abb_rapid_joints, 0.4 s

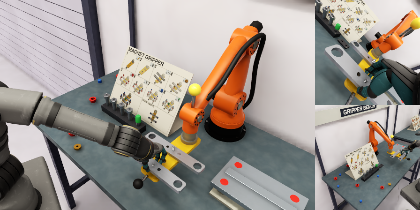R joints 46 9 15 110 38 41 -71, 467 -149 163, 0 0 -100, 96 27 0, 33, tips 13 16 104, 18 61 105, 3 62 105. Torso joints 553. Base. Camera 204 -597 782, 42 68 -60, 86 -52 1
MoveAbsJ [45.6,8.7,15.0,109.7,37.7,41.2,-71.2], vmax, fine, tool0;
g_MoveTo 32.8;
Set_thumb [12.6,15.9,104.5];
Set_index [18.0,61.0,105.2];
Set_middle [3.0,61.7,105.0];
Set_torso [552.6];
Set_base [0.0,0.0,0.0];

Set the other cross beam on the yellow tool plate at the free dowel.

MoveAbsJ [45.6,9.1,15.1,110.3,38.2,40.4,-72.0], vmax, fine, tool0;
g_MoveTo 17.9;
Set_thumb [13.8,34.2,100.3];
Set_index [17.5,48.7,102.3];
Set_middle [3.2,55.4,103.2];
Set_base [-0.2,0.0,0.0];
